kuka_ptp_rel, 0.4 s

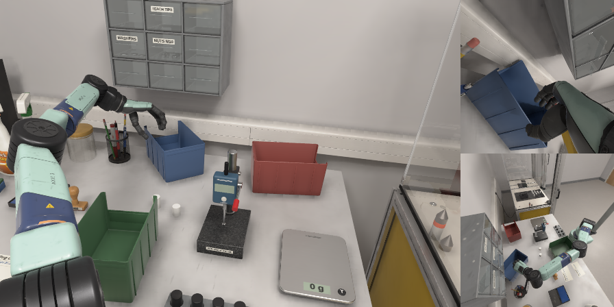R joints -38 79 -71 26 13 75 52, 778 170 153, -2 -46 -89, 78 -56 28, 47, tips 15 16 125, 21 79 125, 4 77 125, -12 78 122, -27 80 109. Camera -241 -267 632, 88 14 -46, 18 -98 4

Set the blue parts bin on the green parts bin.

PTP_REL {A1 -0.65, A2 3.74, A3 0.74, A4 1.61, A5 0.00, A6 -3.14, A7 2.60}
GRIP(39.0)
SET_thumb({thumb_x 0.6, thumb_y 4.8, thumb_z -1.4})
SET_index({index_x 0.0, index_y -4.1, index_z -0.5})
SET_middle({middle_x 0.0, middle_y -1.0, middle_z 0.1})
SET_ring({ring_x 0.0, ring_y -0.6, ring_z 0.1})
SET_little({little_x 0.0, little_y -2.6, little_z 0.0})
